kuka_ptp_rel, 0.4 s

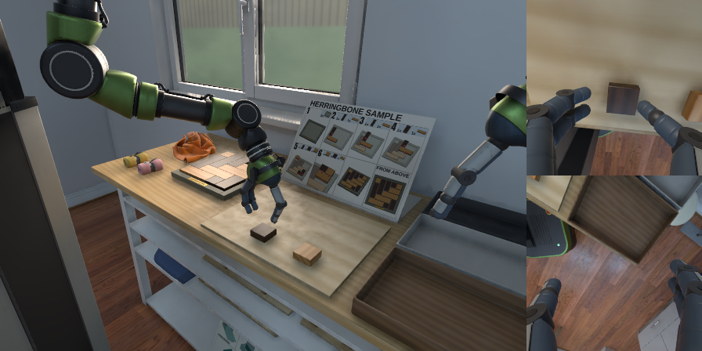R joints -13 60 16 9 -114 14, 658 -70 1062, 0 0 -100, 100 0 0, 126, tips 0 -75 146, 12 74 147, -12 74 147. L joints 21 -21 96 38 -59 106, 337 263 849, -3 2 -100, 79 -61 -4, 56, tips 0 37 145, 12 -36 147, -12 -36 147. Torso joints 824. Base. Camera 384 -430 1269, -6 91 -42, 100 6 -1

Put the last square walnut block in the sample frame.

R: PTP_REL {A1 0.00, A2 -0.23, A3 0.48, A4 0.02, A5 -0.25, A6 0.04}
L: PTP_REL {A1 -1.72, A2 0.69, A3 -2.70, A4 0.49, A5 2.61, A6 0.04}
